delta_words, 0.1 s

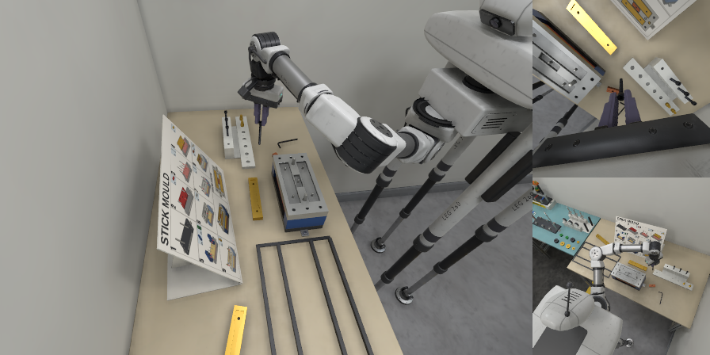R 9 489 686, -1 100 1, -92 -2 39, 12. Base. Camera 1564, 4 74 67, 100 -5 0

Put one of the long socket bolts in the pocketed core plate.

R right 41 up 13 near 27 ccw 10 tipright 1 close 12 B500500500
